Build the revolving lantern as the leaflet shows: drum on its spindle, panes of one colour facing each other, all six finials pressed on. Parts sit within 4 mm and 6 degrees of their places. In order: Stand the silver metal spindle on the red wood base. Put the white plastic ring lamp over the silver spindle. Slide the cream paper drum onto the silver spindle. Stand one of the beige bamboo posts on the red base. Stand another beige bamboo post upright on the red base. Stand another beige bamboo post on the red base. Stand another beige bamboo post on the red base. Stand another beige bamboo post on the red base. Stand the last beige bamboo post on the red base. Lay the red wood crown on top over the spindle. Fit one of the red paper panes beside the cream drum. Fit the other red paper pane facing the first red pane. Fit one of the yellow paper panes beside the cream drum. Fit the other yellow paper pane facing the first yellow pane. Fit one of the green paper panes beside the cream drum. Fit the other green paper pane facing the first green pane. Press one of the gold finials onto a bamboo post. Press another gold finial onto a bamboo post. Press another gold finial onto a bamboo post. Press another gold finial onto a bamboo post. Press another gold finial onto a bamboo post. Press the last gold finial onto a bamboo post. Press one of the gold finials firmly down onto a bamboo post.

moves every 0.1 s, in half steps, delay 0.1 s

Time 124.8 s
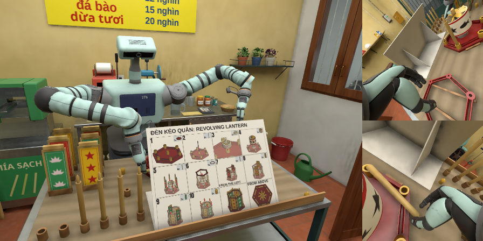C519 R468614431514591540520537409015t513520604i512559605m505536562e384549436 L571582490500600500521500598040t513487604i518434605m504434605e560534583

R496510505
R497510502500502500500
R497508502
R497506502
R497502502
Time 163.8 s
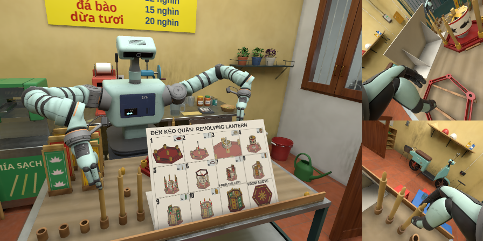C519 R448588371525596509535500406009t513524604i513554605m505536562e372549437 L571582490500600500521500598040t513487604i518434605m504434605e559534583

Rt500502500i500496500m499500500
Rt500503500
Ri501497500m500500501
Ri500499500
Rt500503499i501495498
Rt500507498i501492497m500500498
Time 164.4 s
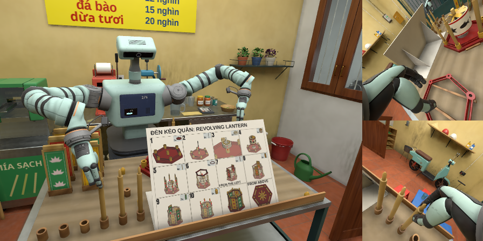C519 R448588371525596509535500406005t513526604i513550605m505536563e372549437 L571581490500600500521500598040t513487604i518434605m504434605e559534583

Rt501508498i502490497m500500497
Rt501509498i501492498
Rm500500497
Ri501492497m500500497
hold
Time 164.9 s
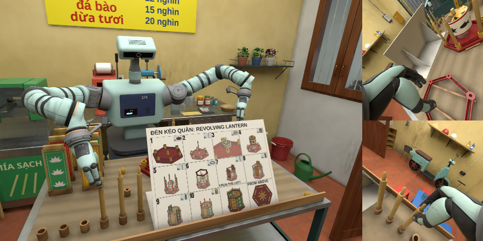C519 R448588371525596509535500406003t513527604i513549605m505537558e372549437 L571581490500600500521500598040t513487604i518434605m504434605e559534583

R498494501
R497484502m500500497
R497472502
R496460505
R497452510497498500500t501509497m500500498
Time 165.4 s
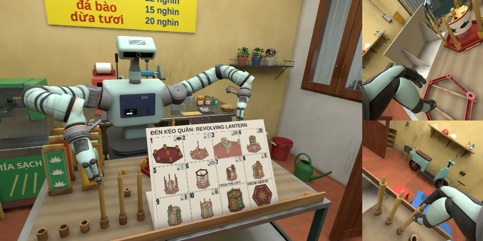C519 R448582372525596509535500406003t513527604i514549605m505537555e372547438 L571582490500600500521500598040t513487604i518434605m504434605e559534583

R500452527
R503460549497498500500
R507468566497496500500m500501499
R510476576497494500500
R509478579498494497500
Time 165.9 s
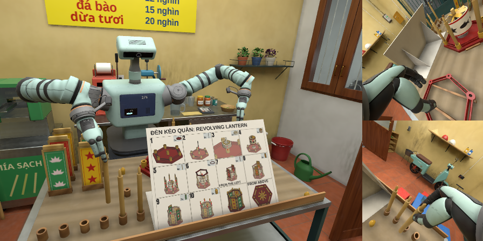C519 R450573385525597507538496408003t513527604i514549605m505538553e365541441 L571581490500600500521500598040t513487604i518434605m504434605e559534583

R509480579498494497500
R511482581499494498500
R512484582500494500500
R513490584500494500500
R516494584500494500500
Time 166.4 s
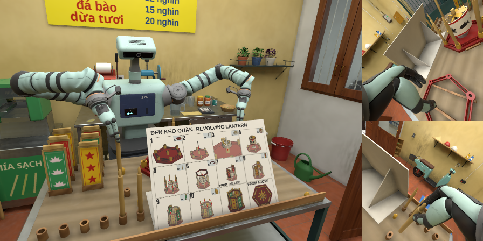C519 R453570408526596505543493410003t513527604i514549605m505538553e359537445 L571582490500600500521500598040t513487604i518434605m504434605e560535583

R515498583502494499500
R515502583502494499500
R515498583500494500500
R515494580501492502500
R515496580503492500500
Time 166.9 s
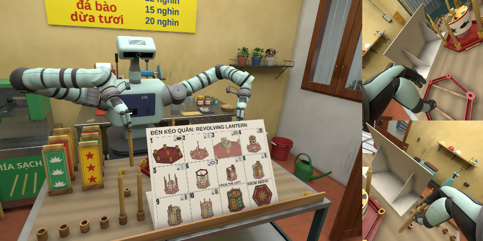C519 R457570430526596506548493412003t513527604i514549605m505538553e359533446 L571581490500600500521500598040t513487604i518434605m504434605e560535583

R516498582502494499500
R519500579502496499500
R521502578501494502500
R523502577
R526502575502496499500
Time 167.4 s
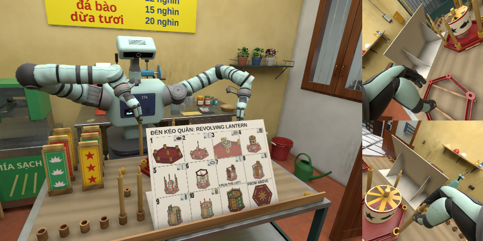C519 R463570452525596508552493415003t513527604i514549605m505538553e368529445 L571582490500600500521500598040t513487604i518434605m504434605e560535583

R526502575502496499500
R523504574
R520506562500498500500
R516510547
R507514527502498499500
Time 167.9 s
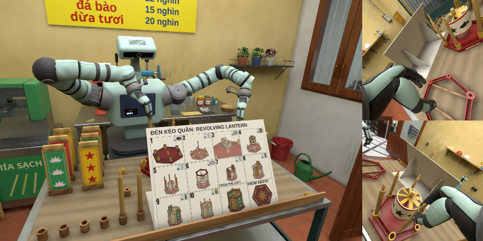C519 R469573470525596508553493416003t513527604i514549605m505538553e384524444 L571582490500600500521500598040t513487604i518434605m504434605e560535583

R500516510
R497510502
hold
hold
hold
R498498501
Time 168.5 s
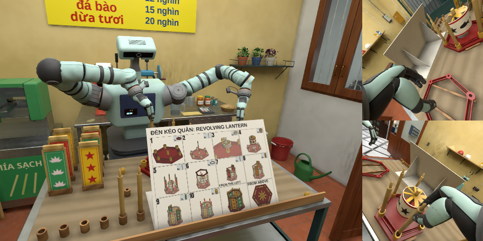C519 R469575471525596509554494416003t513527604i514549605m505538553e385525444 L571582490500600500521500598040t513487604i518434605m504434605e560535583

R497498500501500502500
R496498498504500502500
R496498498504500502500
R496500498504500502500
R497500500
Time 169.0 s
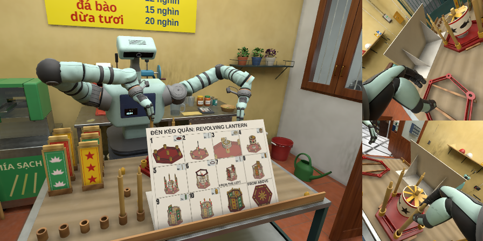C519 R469576471524596512554497416003t513527604i514549605m505538553e385526443 L571582490500600500521500598040t513487604i518434605m504434605e560535583

R497500500503500500500
R497498500503500500500
hold
hold
hold
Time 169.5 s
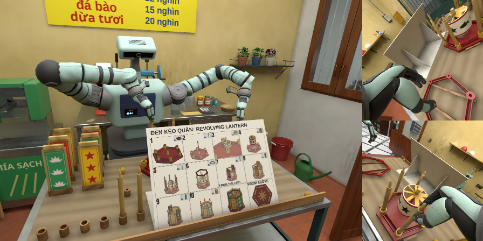C519 R469576470523596514554499416003t513527604i514549605m505538553e384527443 L571582490500600500521500598040t513487604i518434605m504434605e560535583

hold
hold
Rt502509498i501492498
hold
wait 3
R496498501
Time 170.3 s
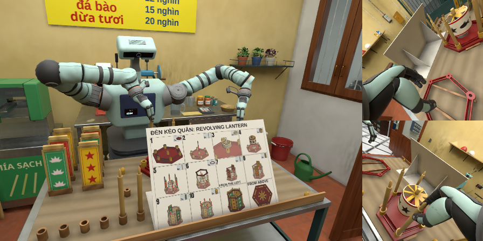C519 R469576470523596514554499416003t514528604i513550606m505538553e384527443 L571582490500600500521500598040t513487604i518434605m504434605e560535583

R496500501499500498500
R497500502496500498500
R495498503496500498500
R496498505496500498500
hold
